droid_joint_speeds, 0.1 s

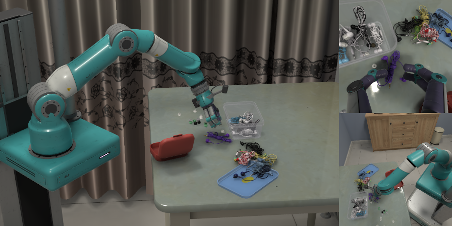R joints -67 51 75 -55 50 141, 373 462 806, 53 8 -84, 46 -86 21, 27, tips 0 -21 108, 10 20 109, -10 20 109. Torso joints 455. Camera 1373 -900 1728, -59 66 -46, 75 66 -1

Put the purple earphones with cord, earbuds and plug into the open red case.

[0.05, 0.27, -0.07, -0.09, -0.22, 0.19, 0.75, 0.000, 0.000, 0.000, 0.000, 0.000, 0.000, 0.000, 0.000, 0.000, 0.000]
